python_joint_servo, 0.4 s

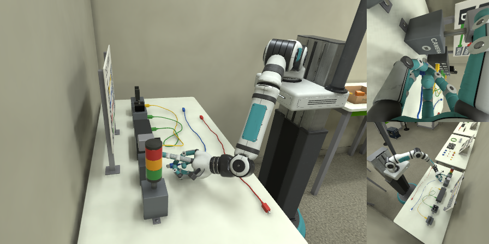R joints -45 74 73 95 -72 31, 672 278 59, 74 -60 -31, -47 -79 40, 8, tips 0 -14 140, 111 -36 130, 0 1 142, 12 -17 93, -25 -7 153. Torso joints 795. Base. Camera 838 958 597, -23 -86 -46, -97 24 5
arm.servo_j([-0.787, 1.300, 1.269, 1.664, -1.250, 0.540])
arm.gripper.move(0.008)
arm.move_thumb(0.000, -0.014, 0.140)
arm.move_index(0.111, -0.036, 0.130)
arm.move_middle(0.000, 0.001, 0.142)
arm.move_ring(0.012, -0.017, 0.093)
arm.move_little(-0.025, -0.007, 0.153)
torso.move(0.795)
base.move(0.000, 0.000, 0.000)

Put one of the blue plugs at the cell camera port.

arm.servo_j([-0.776, 1.310, 1.243, 1.660, -1.243, 0.543])
arm.gripper.move(0.010)
arm.move_index(0.112, -0.037, 0.130)
arm.move_middle(-0.005, -0.002, 0.138)
arm.move_ring(0.012, -0.017, 0.094)
arm.move_little(-0.016, -0.004, 0.149)
